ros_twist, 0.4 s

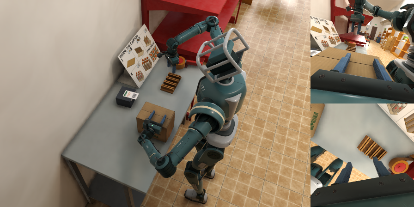R 405 -232 1088, -1 1 -100, 75 -66 -2, 62. L 346 132 1039, -4 -100 -2, -100 4 0, 66. Base. Camera -48 1089 2432, 25 -58 -78, -92 -39 -1

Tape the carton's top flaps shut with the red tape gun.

right_twist: {linear: {x: -0.013, y: -0.208, z: -0.044}, angular: {x: -0.14, y: 0.22, z: -0.47}}
right_gripper: {position: 0.059}
left_twist: {linear: {x: 0.000, y: 0.000, z: 0.000}, angular: {x: 0.00, y: 0.00, z: 0.00}}
left_gripper: {position: 0.066}
cmd_vel: {linear: {x: 0.000, y: 0.000}, angular: {z: 0.000}}
